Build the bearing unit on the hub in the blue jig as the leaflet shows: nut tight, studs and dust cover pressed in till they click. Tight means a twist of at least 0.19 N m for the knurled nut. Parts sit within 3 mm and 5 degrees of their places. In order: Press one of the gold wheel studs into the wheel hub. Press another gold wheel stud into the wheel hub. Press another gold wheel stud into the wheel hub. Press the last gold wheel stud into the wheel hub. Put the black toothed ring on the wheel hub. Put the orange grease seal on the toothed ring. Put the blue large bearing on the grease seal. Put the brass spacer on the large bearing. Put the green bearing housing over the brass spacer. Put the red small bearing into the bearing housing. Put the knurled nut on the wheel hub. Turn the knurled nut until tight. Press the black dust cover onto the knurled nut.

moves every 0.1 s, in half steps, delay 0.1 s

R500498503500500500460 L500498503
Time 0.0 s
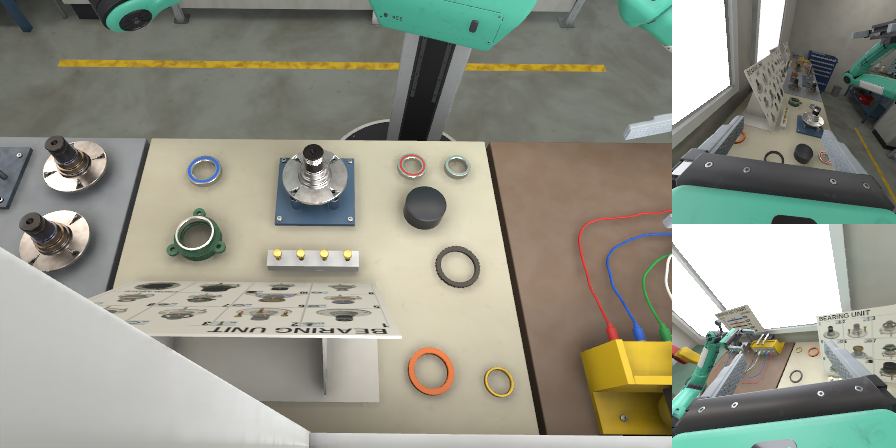C563 R497562369548527416413525458110e407614420 L588602319403525492491497600110e692639383

R500516493506502502460
R503544477514502508460
R505574461521504511460
R508592450527506513467
R509602446531506516500
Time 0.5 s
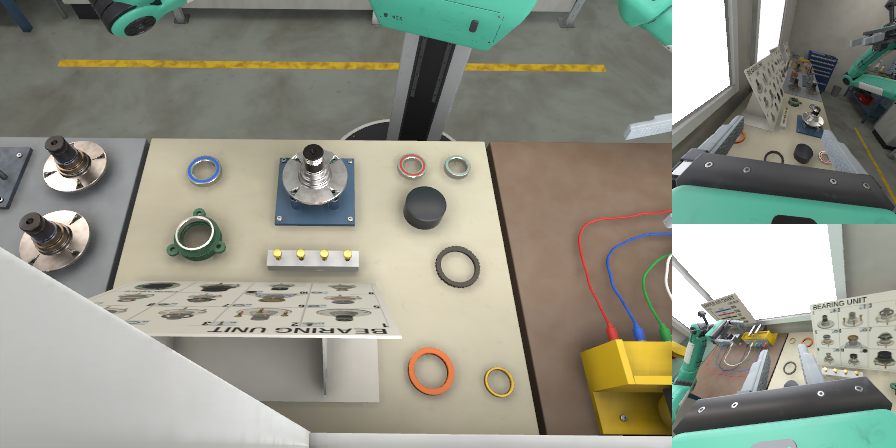C563 R498573363544539419410524462030e408616419 L588602319403525492491497600110e692639383

R509602446532506517500
R507602448532506517500
R507602448531506516500
R507600448531508516500
R506598449532508514500
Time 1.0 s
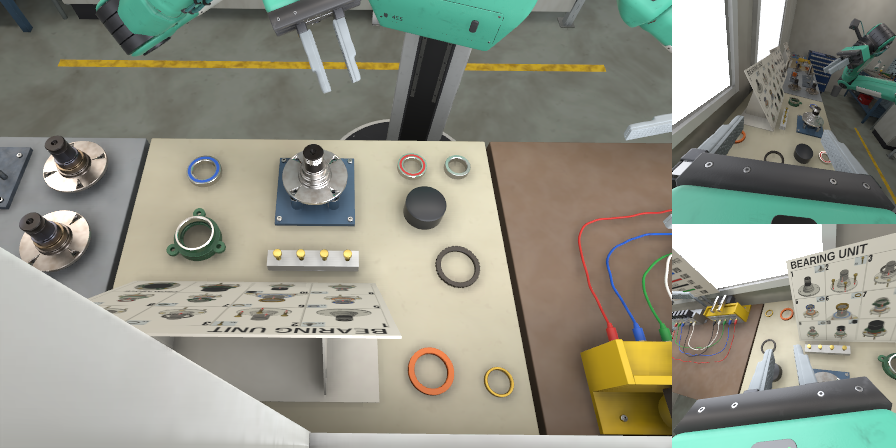C563 R500600348533566432406520474028e413621412 L589602319403525492491497600110e692639383

R506600449532506514500
R505602451532506517500
R505600451532506517500
R506598452531506516500
R506600452531506516500
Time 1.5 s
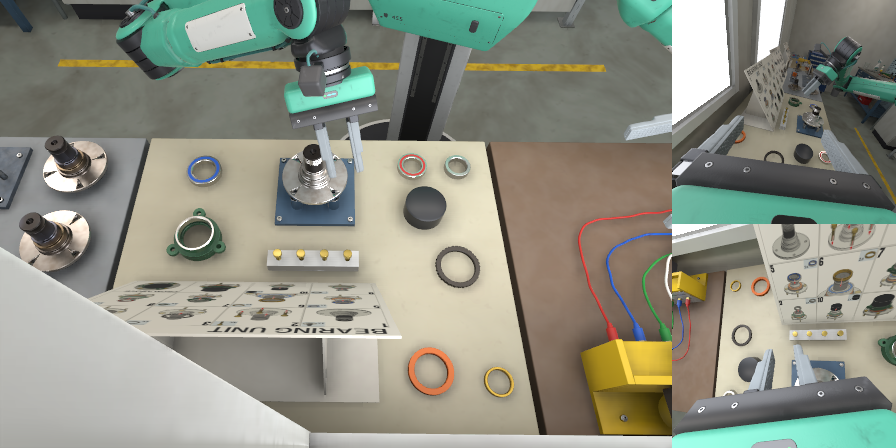C563 R502626334519587454402513484028e422625403 L589602319403525492491497600110e692639383

R505598454529506517500
R504592458528506516500
R504582465525506514500
R501566476520506510500
R501550486515504507500
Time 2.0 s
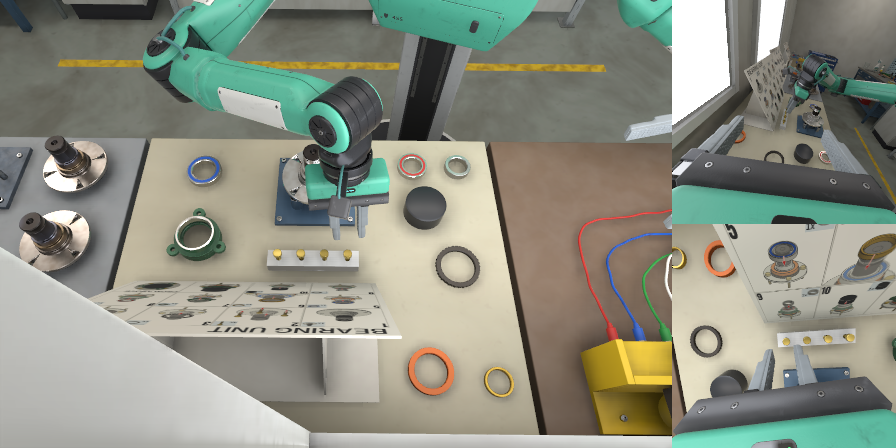C563 R504651322504597477400502491028e433628393 L589602318403525492491497600110e692639383

R499530494509502504500
hold
hold
hold
R499498502
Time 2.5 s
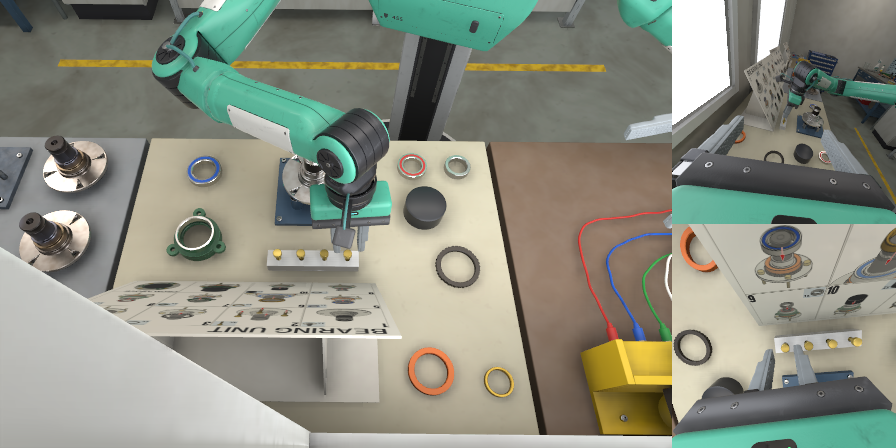C563 R504656321501599483400500493028e437629391 L589602319403525492491497600110e692639383

hold
R498498503 L498498503
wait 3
R499522504
R499544504
R498546503
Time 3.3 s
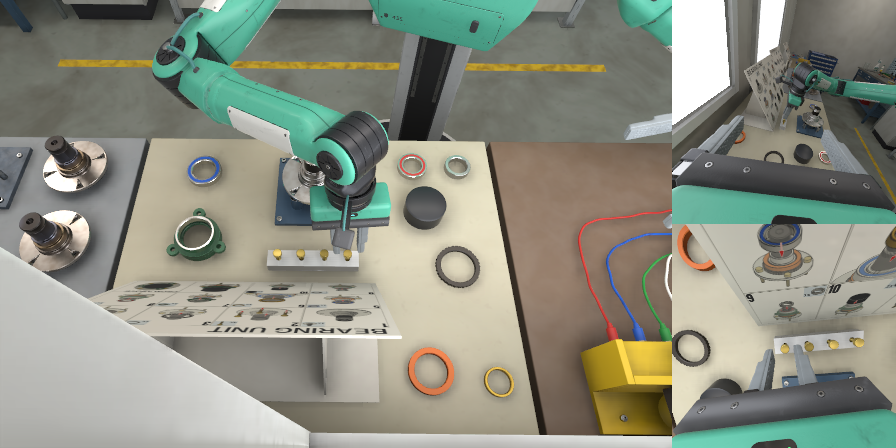C563 R504659321501599483400500493028e437630391 L588602319403525492491497600110e692639383

R499530502
R500516503
hold
hold
hold
R497498500500500500479
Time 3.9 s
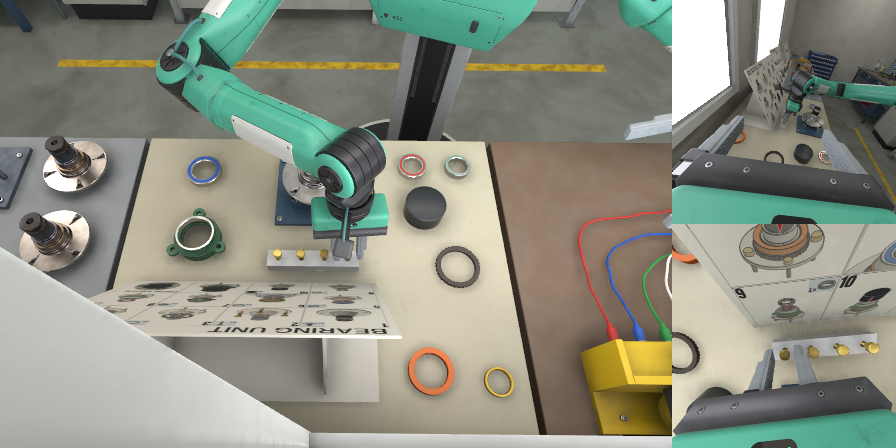C563 R504665321501599483400500493028e437633393 L588602319403525492491497600110e692639383

hold
hold
hold
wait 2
R499478502
R498456506
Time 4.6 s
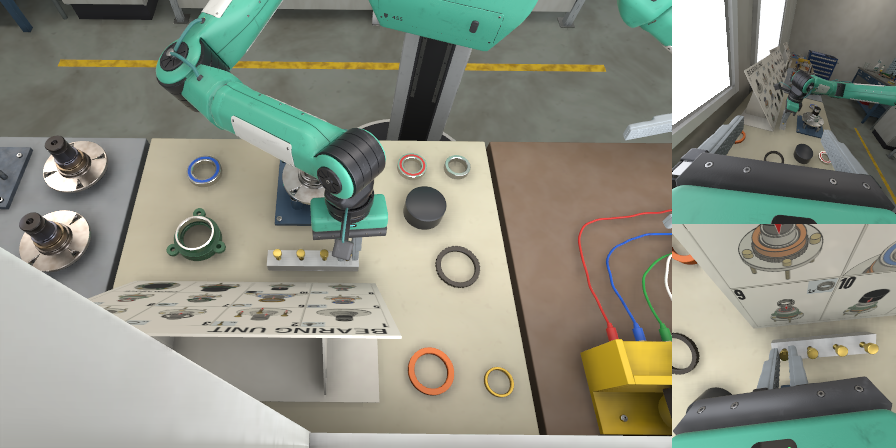C563 R504665321501599483400500493013e437633393 L588602319403525492491497600110e692639383

R495438526498494499500
R488438551500490500500e462458514
R480444578500486500500e448452525
R478456594500484500500e434448540
R479472597501486498500e442464543
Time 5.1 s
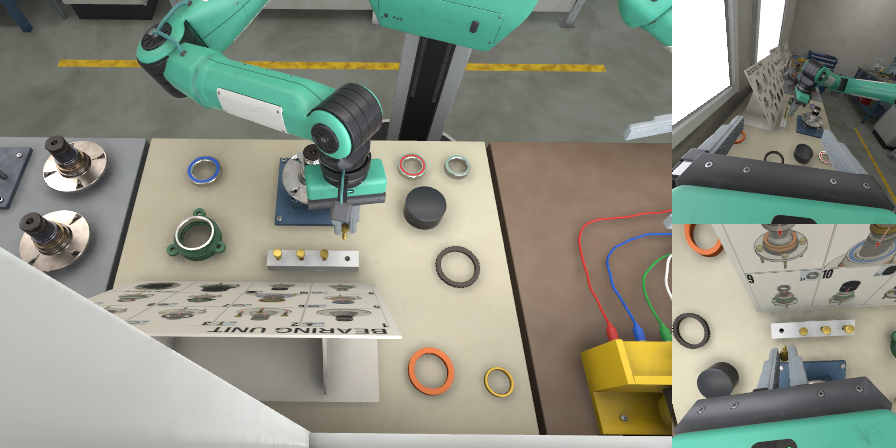C563 R502652330502598482401500487013e430625395 L588602319403524492491497600110e692639383

R482480587503488500500e450480542
R486494567503490500500e471500531
R490502546503492500500e480504523
R493506525
R496502509500498500500
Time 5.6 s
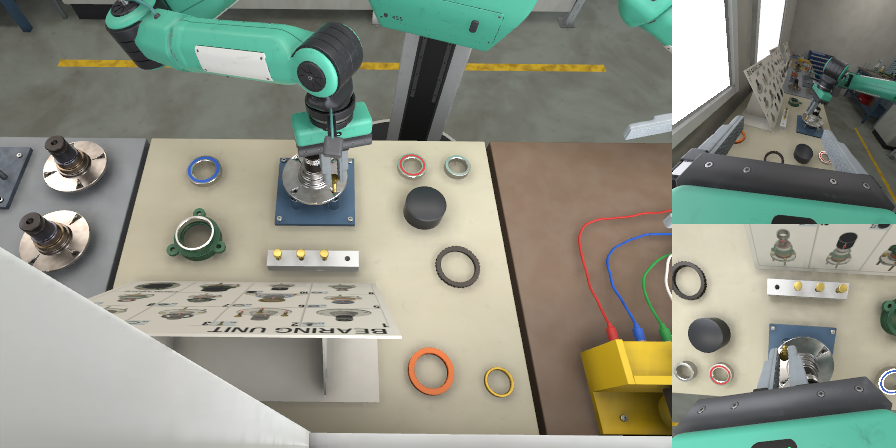C563 R498648349504598483403500476013e419620405 L588602319403525492491497600110e692639383

hold
hold
R499504504
R501510506
R499512504
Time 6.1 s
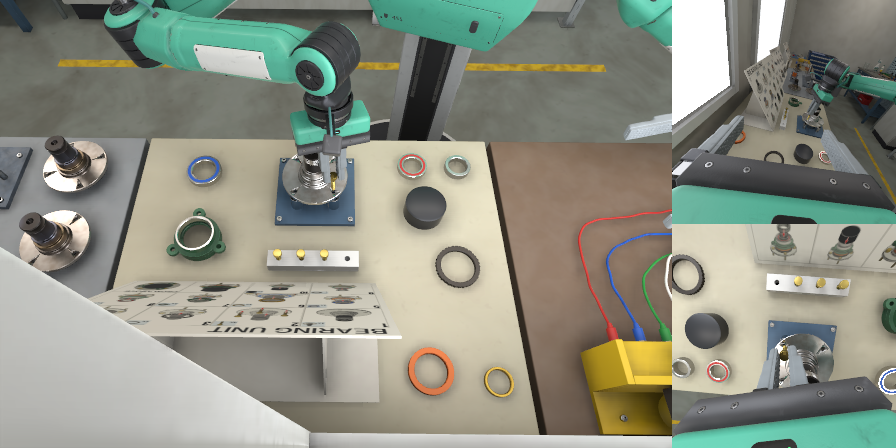C563 R497649350504598483403500475013e418621406 L588602319403525492491497600110e692639383

R499510502
R499510502
R500508503
R499504504
hold
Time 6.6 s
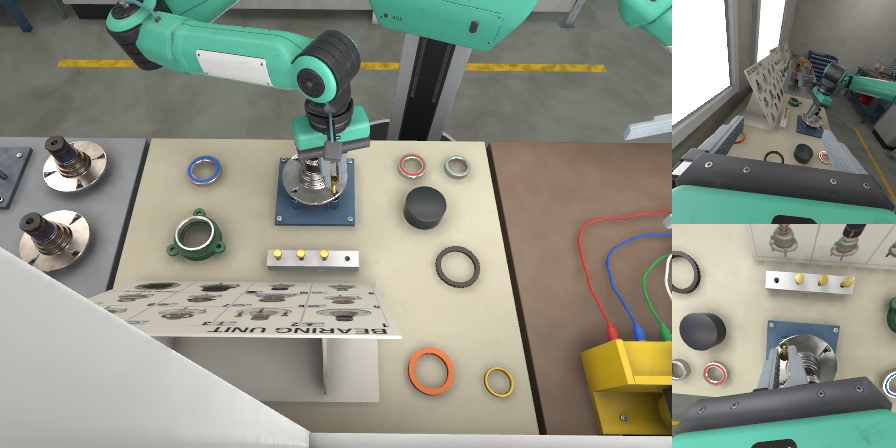C563 R498652350504598483403500476013e418622406 L588602319403525492491497600110e692639383

hold
hold
R499510502
R499524502
R499534502
R499532502
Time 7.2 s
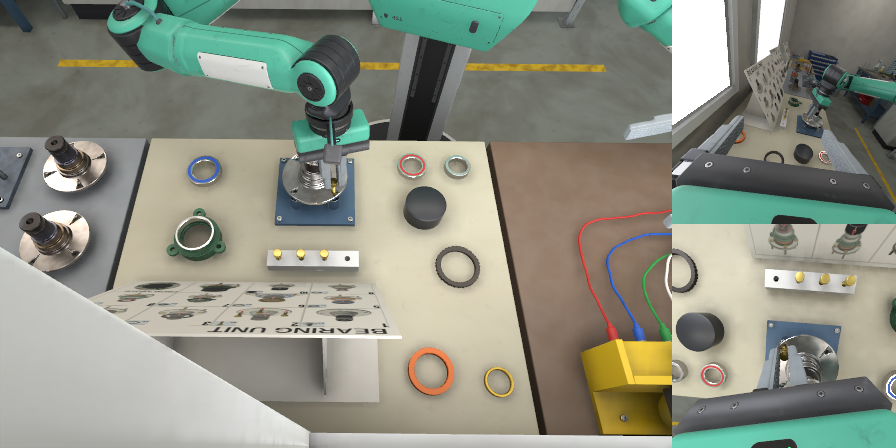C563 R498655350504598483403500475013e418624407 L588602319403525492491497600110e692639383

R499526504
R499516504
R499510504
R498508503
R499504504
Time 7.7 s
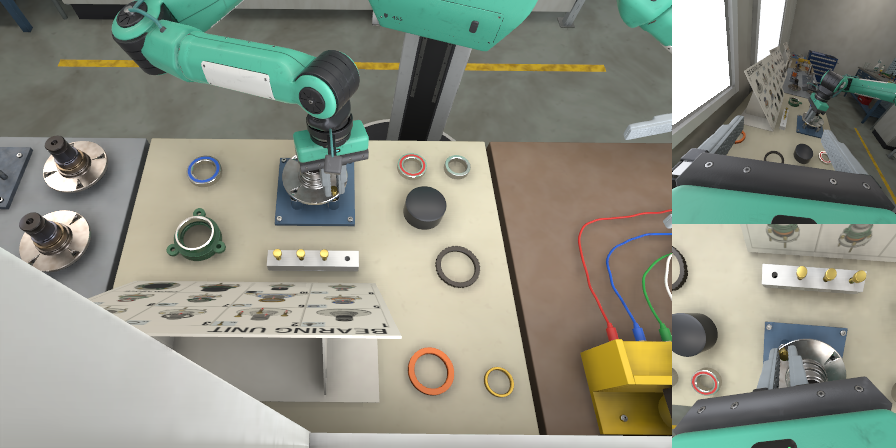C563 R498660350504598482403500476013e418626408 L588602319403525492491497600110e692639383

R499502504
R499500504
hold
hold
R499500504501500498514
R499500504501500498511
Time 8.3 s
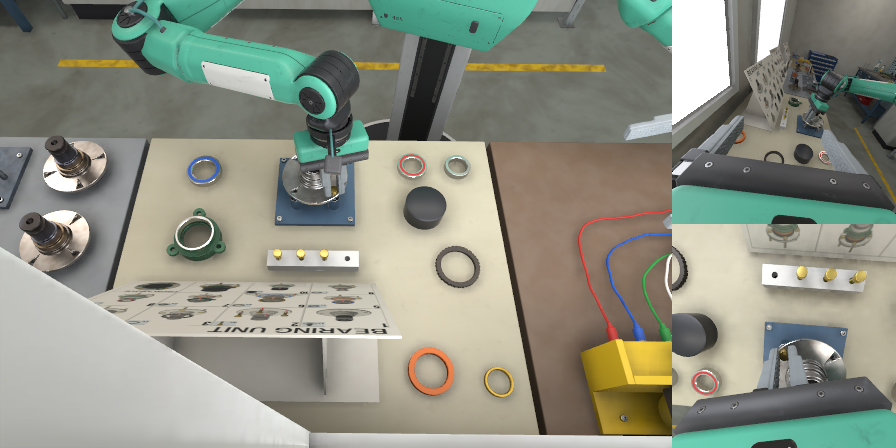C563 R498660350504598482403500475013e418626408 L588602319403525492491497600110e692639383

hold
hold
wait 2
R489478491500506500500
R477460477499512502500
R456458452499520502500
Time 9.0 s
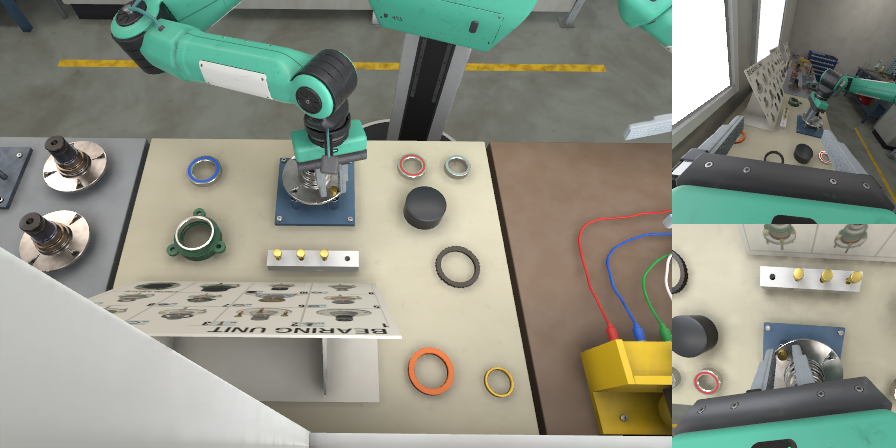C563 R496658348504598483402500478024e418626408 L588602319403525492491497600110e692639383

R441466429500526500500
R429478418500528500500
R428488417500528500500
R436500426499526502500
R445508437499524502500
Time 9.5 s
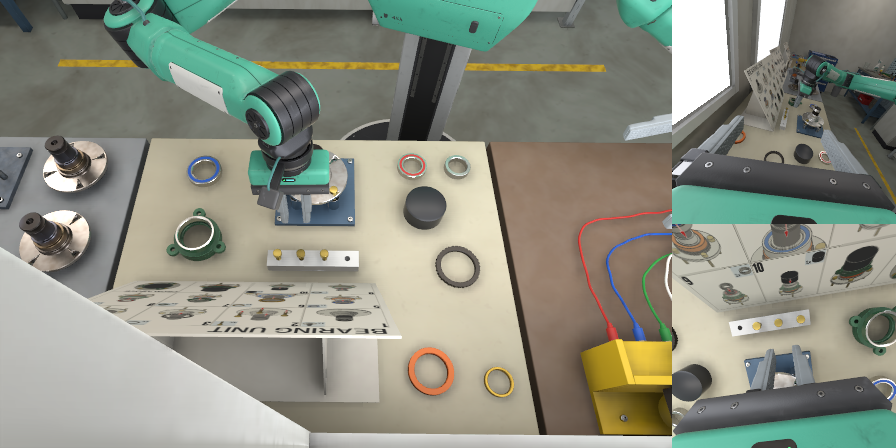C563 R481652329500599483400500501024e418621405 L588602319403525492491497600110e692639383

R462516458499518502500
R475520473497512500500
R490514490497506500500
hold
hold
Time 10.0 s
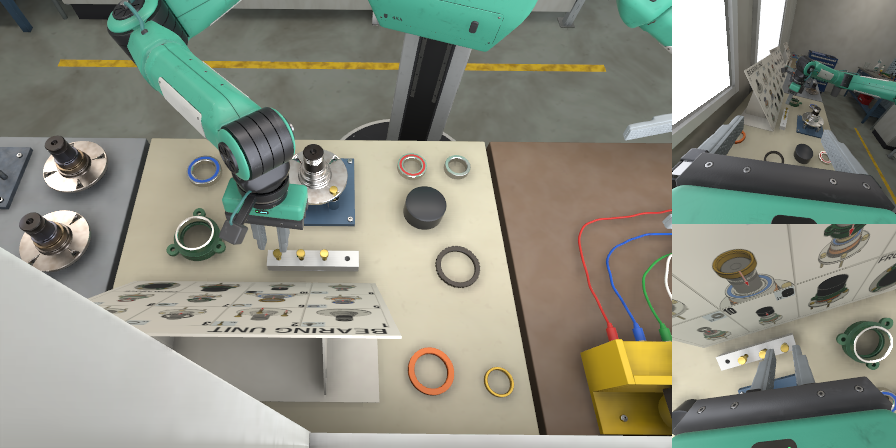C563 R473655321498598483401500513024e420621404 L588602319403525492491497600110e692639383

R499500504500500500500
R498500503
R499508502500500500504
R500524503
R500536503
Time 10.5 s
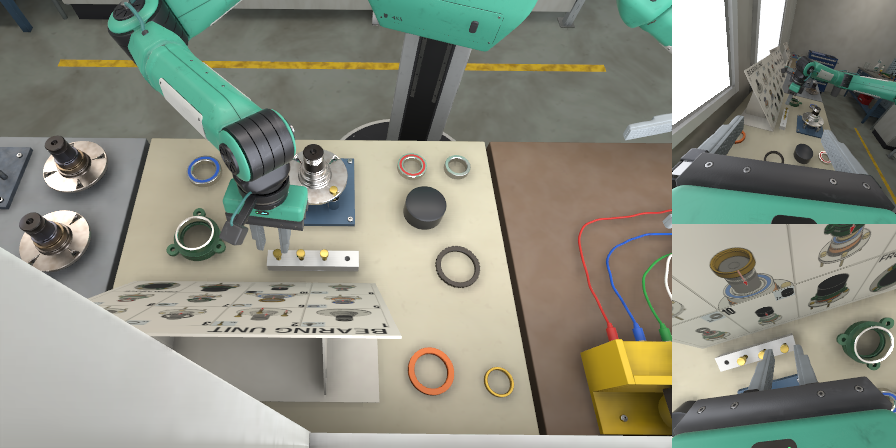C563 R473657321497598483401500513028e420621404 L588602319403525492491497600110e692639383

R499534504
R499526502
R500520503
R500512503
hold
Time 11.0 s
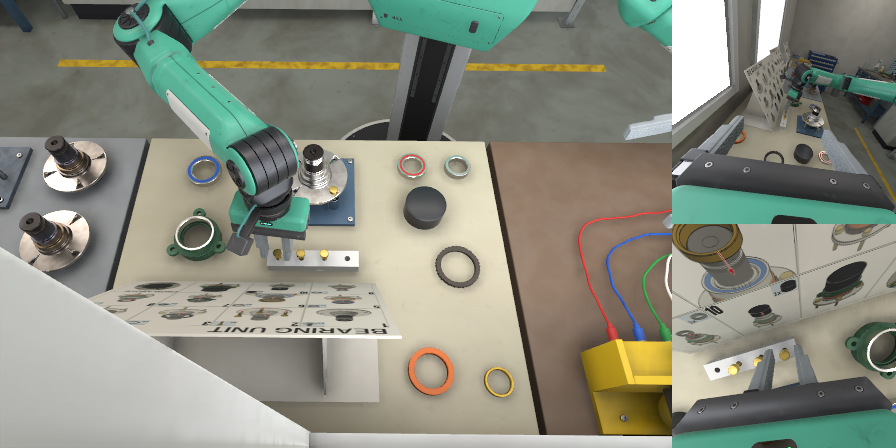C563 R474664321497598483401500513028e420625405 L588602319403525492491497600110e692639383

hold
R498498503
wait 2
R499498502500500500479
hold
R499498502
hold
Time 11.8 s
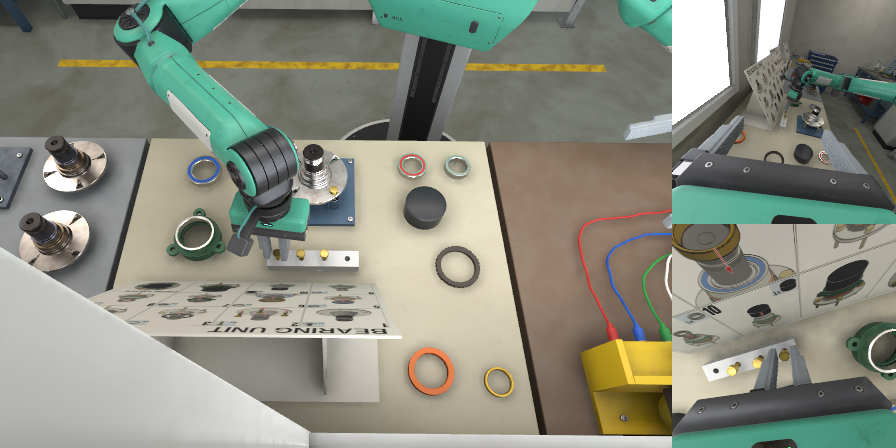C563 R474665321497598483401500513014e420625405 L588602319403525492491497600110e692639383

hold
hold
R499478502
R499458504
R503442525500502500500
R510438553500506500500
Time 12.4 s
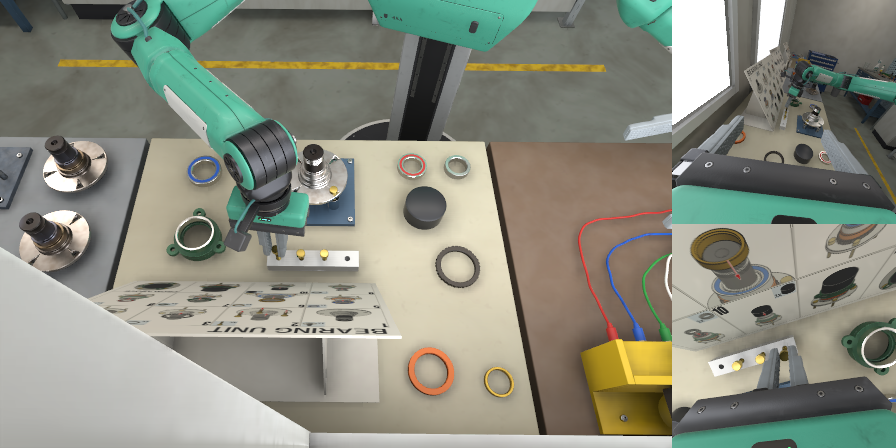C563 R474660321497598483401500513013e420624404 L588602318403525492491497600110e692639383

R515444579501508498500
R517456596501508498500
R517472596501506498500
R516484585501506498500
R513496565
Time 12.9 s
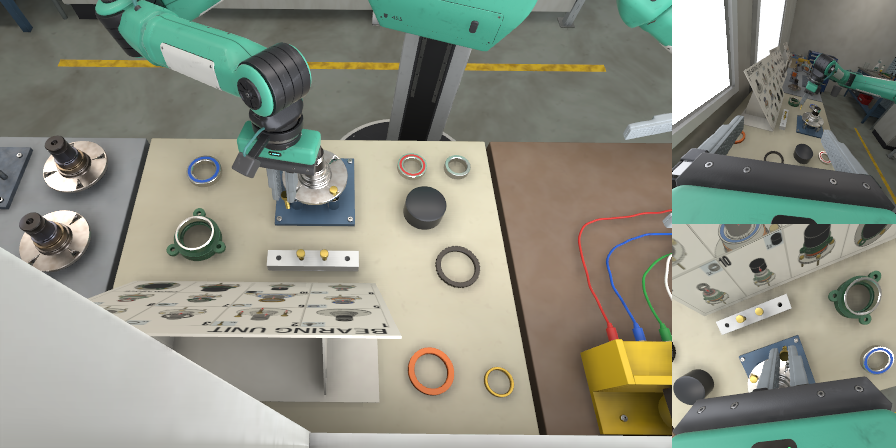C563 R478648342497598482402500519013e413620411 L588602319403525492491497600110e692639383

R509504544502504501500
R505504524
R501502511
hold
hold
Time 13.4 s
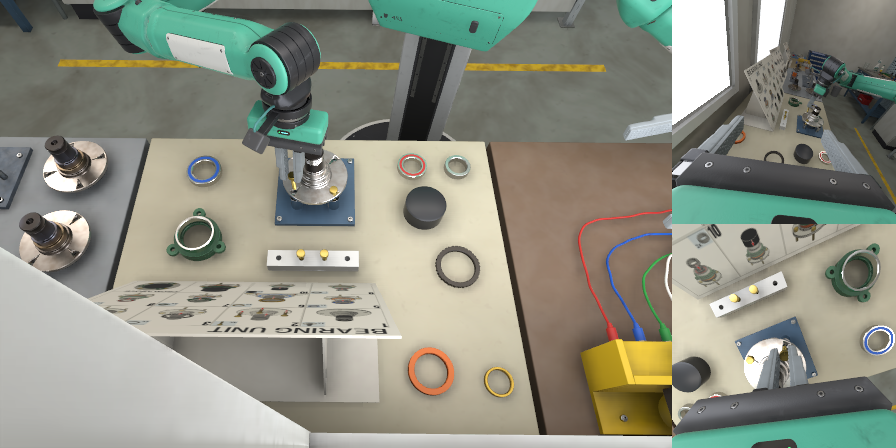C563 R480649350496598483402500521013e411621415 L588602319403525492491497600110e692639383

R500504503
R500510503
R500512503
R500508503
R499508504
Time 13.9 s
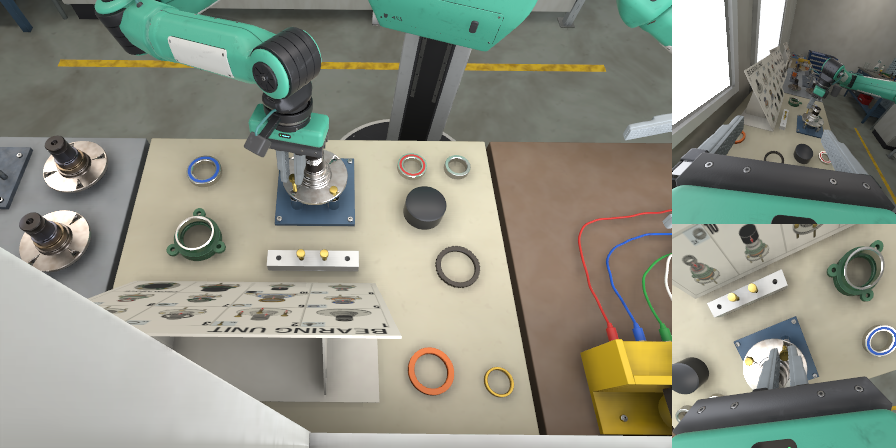C563 R480651350496598483402500521013e411622415 L588602319403525492491497600110e692639383

R498508503
hold
R499500502
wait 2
R500512503
R500524503
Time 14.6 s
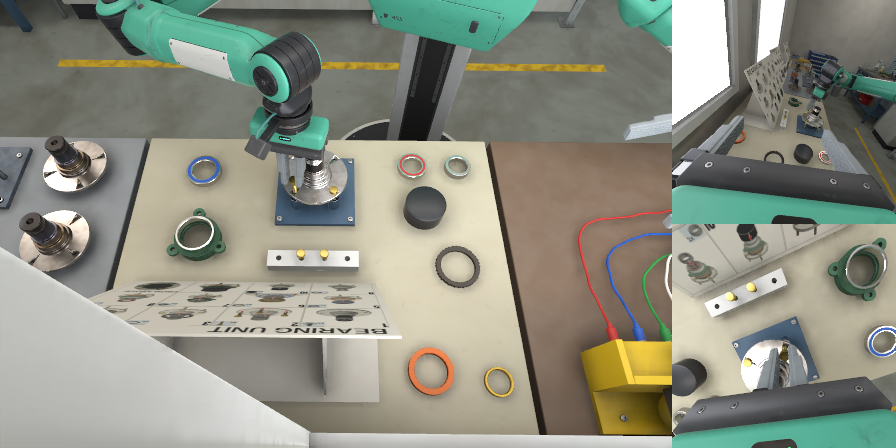C563 R480652350496598483402500521013e411623415 L588602319403525492491497600110e692639383

R500532503
R499532504
R499526504
R500518503
R500510503
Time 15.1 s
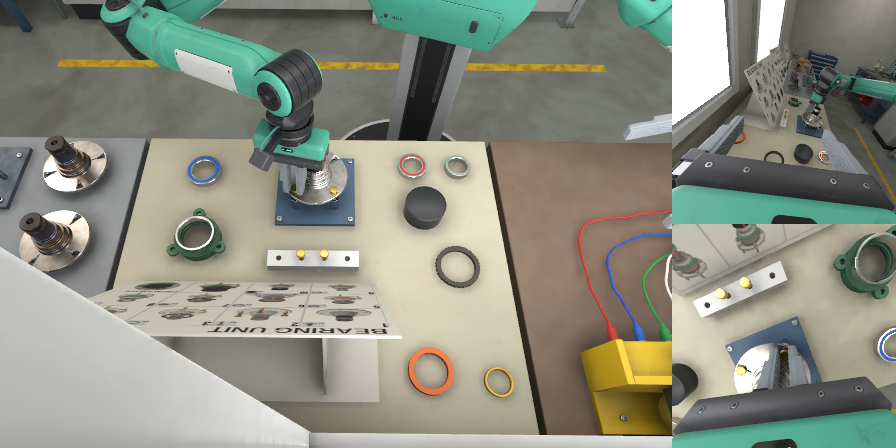C563 R480660350496598483402500522013e411626417 L588602319403525492491497600110e692639383

R500510503
R499506504
R499502504
hold
hold
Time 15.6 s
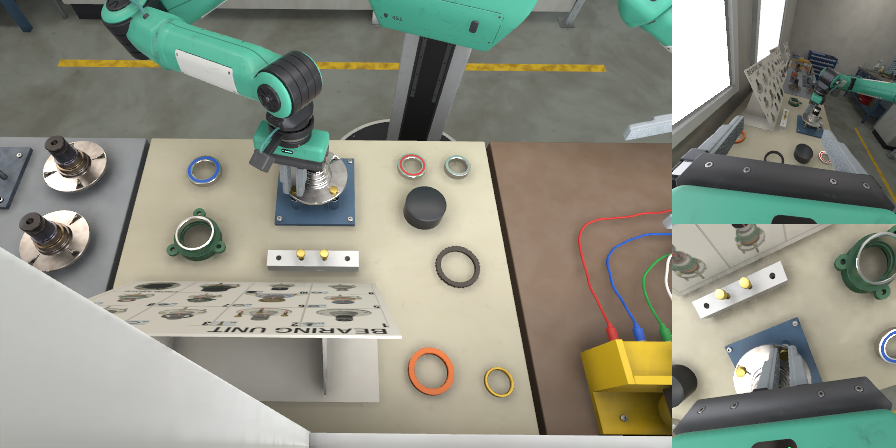C563 R480660350496598483402500522013e411626417 L588602318403525492491497600110e692639383

hold
R499498502500500500500
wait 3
R498498503500500500514
R498498503500500500511
hold
R500498503
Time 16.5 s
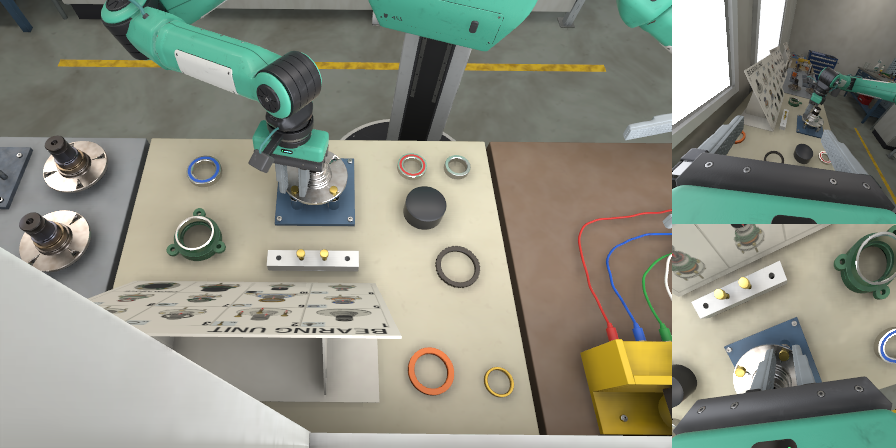C563 R480660350496598483402500522024e411626417 L588602319403525492491497600110e692639383

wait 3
R503480492493500500500
R511464479486500502500
R524458453474498505500
R534464430465498506500
R539476416461500508500
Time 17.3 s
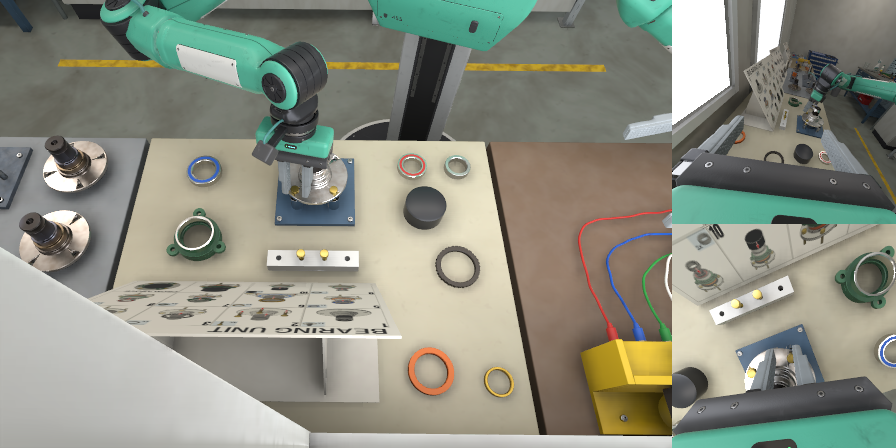C563 R481656346495597477402500521024e413624414 L588602319403525492491497600110e692639383

R539486416461500508500
R536496424464498508500
R531502436468498506500
R521512456475500503500
R512518474482500504500
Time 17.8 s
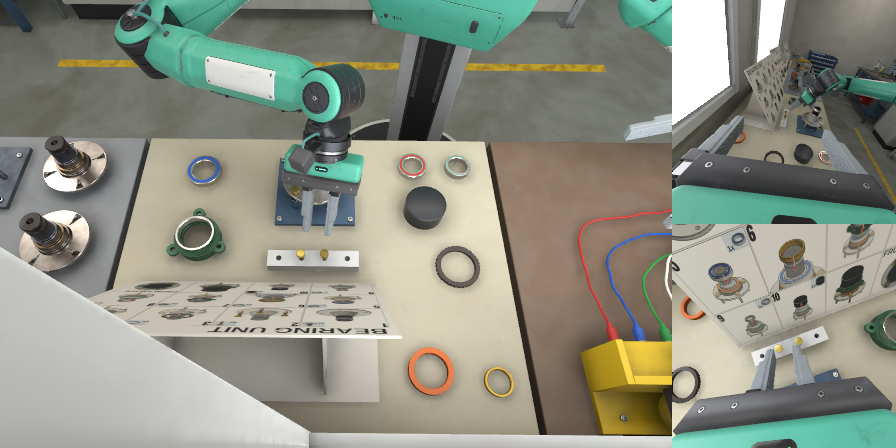C563 R492652324489583445402500520024e421626404 L588602319403525492491497600110e692639383

R504514491490500503500
hold
R499498502498500499500
hold
R498502503500500500504
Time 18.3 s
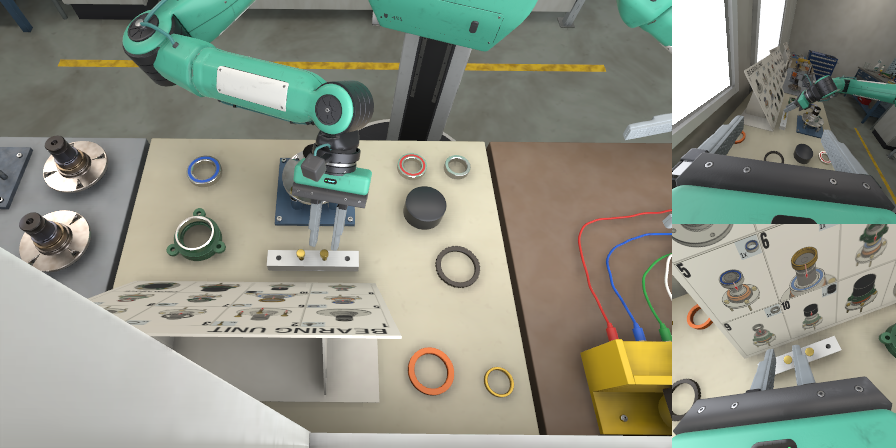C563 R494654320487578439402500520024e423628403 L588602319403525492491497600110e692639383

R498516503
R496532502
R497538500
R499532502
R500524503
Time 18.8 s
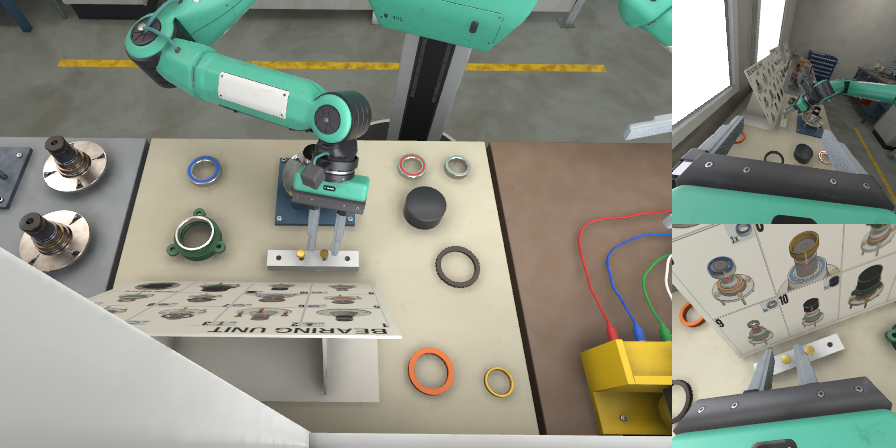C563 R493660320487578439402500520028e423631404 L588602319403525492491497600110e692639383

R499516504
hold
R499502502
hold
hold
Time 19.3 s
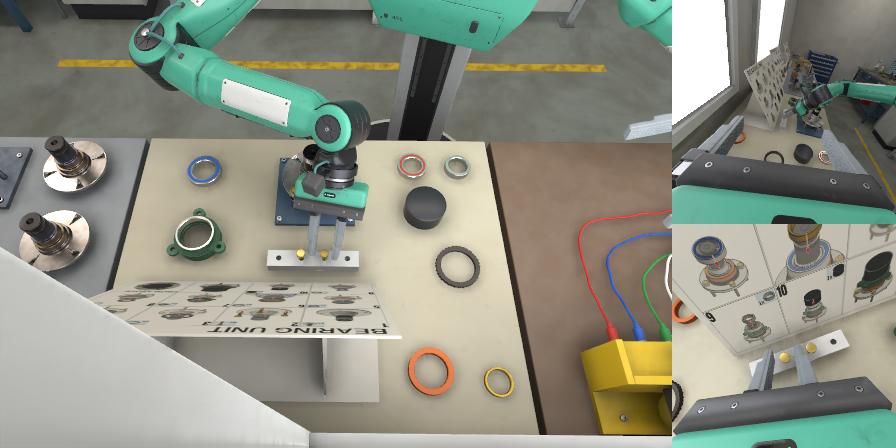C563 R493664320487578439402500520028e423633405 L588602319403525492491497600110e692639383

R499498504498500499478
R499498502
hold
hold
hold
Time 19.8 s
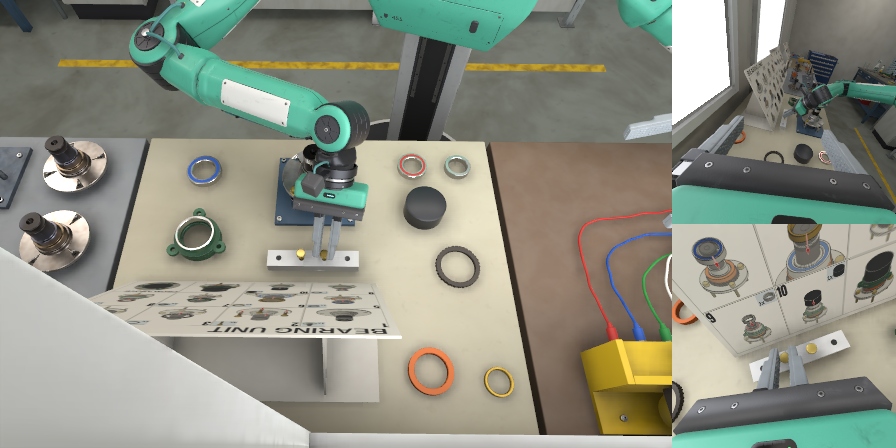C563 R493664320488578438402501520013e423634405 L588602319403525492491497600110e692639383

hold
R498478503e499486494
R502458504e499474489
R520444513500508500500
R539442528500518500500
R545446557500526500500e537472455
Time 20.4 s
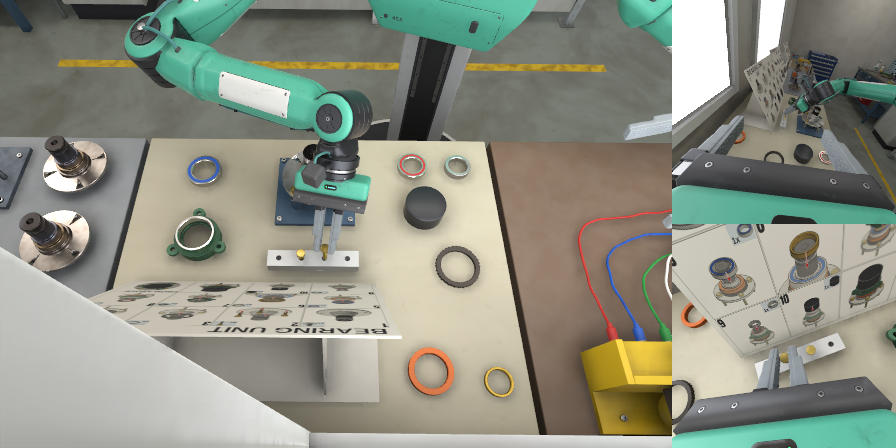C563 R494659320487578438402501521013e423630403 L588602319403525492491497600110e692639383

R537456584500530500500e523440460
R521468604502532501500e506418469
R506478610502532501500e507410475
R496486613503532500500e499414484
R489492613503530500500e507418488
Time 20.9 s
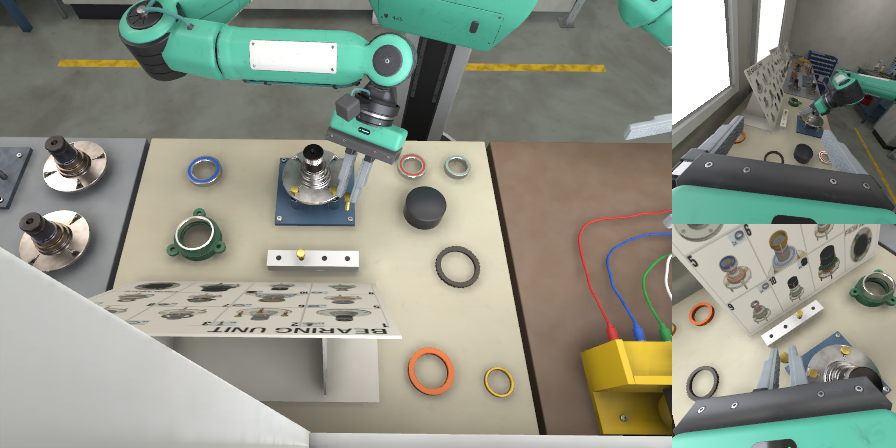C563 R503647342471577443411501546013e428614394 L588602319403525492491497600110e692639383

R479498603503528500500e502428494
R475504589502526501500e501434498
R473506562503520500500e495446506
R474510541503514500500e490460510
R481506521e490476510
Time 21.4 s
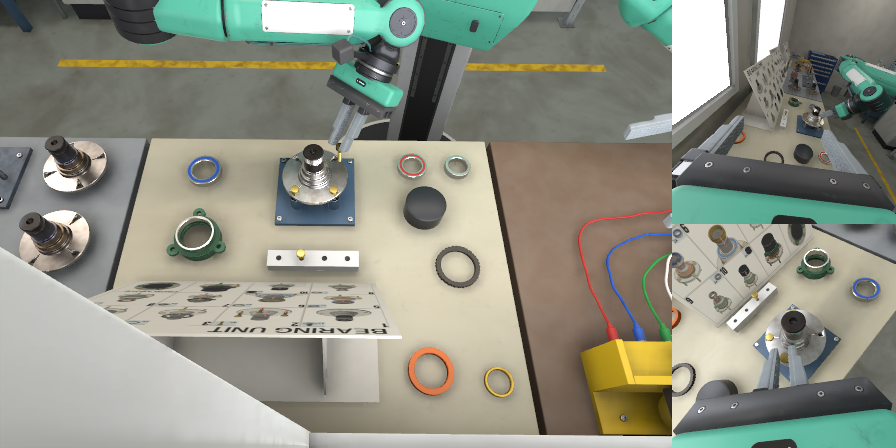C563 R499647365459577451424501565013e428596393 L588602319403525492491497600110e692639383

hold
hold
R499498502
R499500502
R499504502e500494500
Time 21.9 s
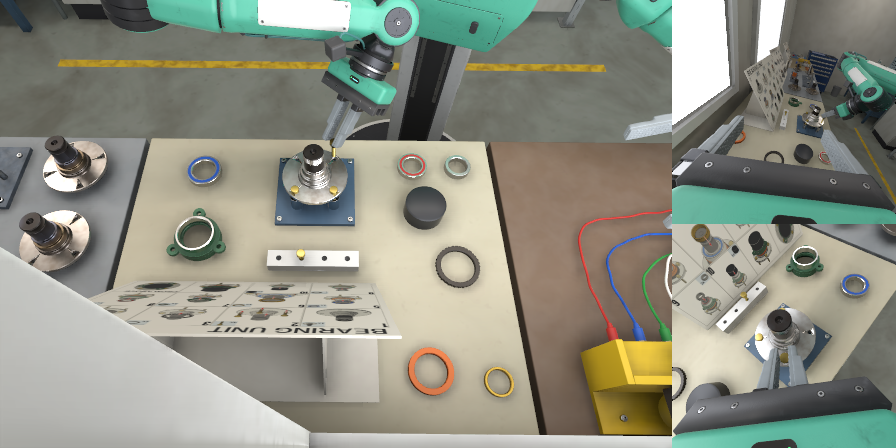C563 R496648367458578454426500567013e427593394 L588602319403525492491497600110e692639382

R500508500e501486498
R500508500e504482498
R500508500e504480498
R499508502e500482500
R499508504e503484500
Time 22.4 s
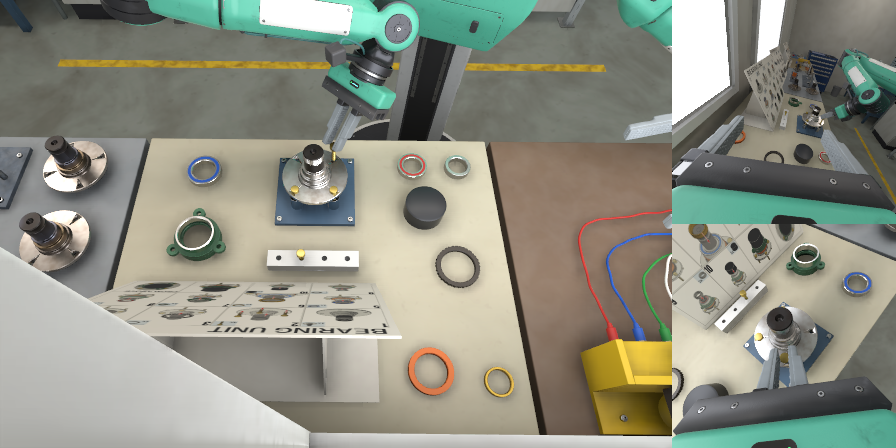C563 R496650367458578453426500567013e428590393 L588602319403525492491497600110e692639383

Re503488500
hold
hold
hold
R498512503e505490496
R498526503e513482493
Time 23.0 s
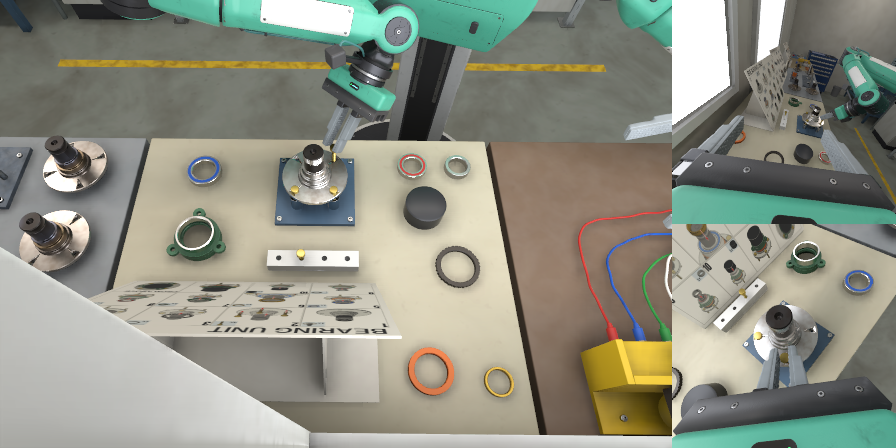C563 R497651367458578453426500567013e429587393 L588602319403525492491497600110e692639382

R498532503e510492493
R499532502e505512494
R499526502e502516494
R498516503
R499510504
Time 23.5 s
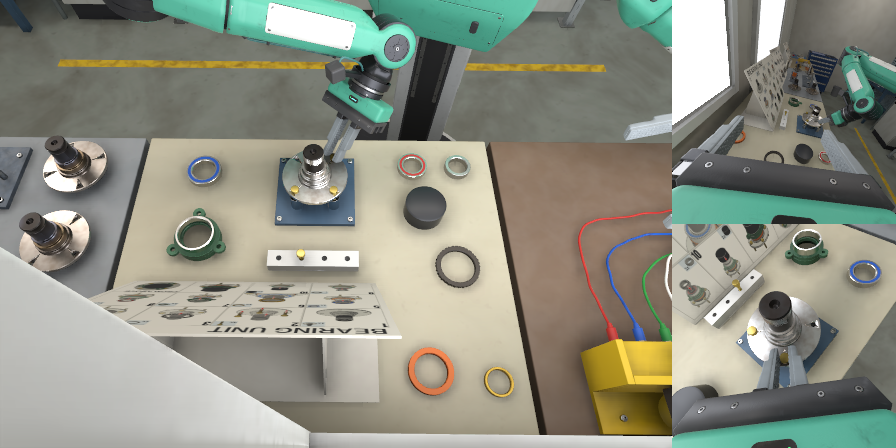C563 R496658367458578454426500567013e431587392 L588602319403525492491497600110e692639383

hold
R498504503
R498502503
R498500503
hold
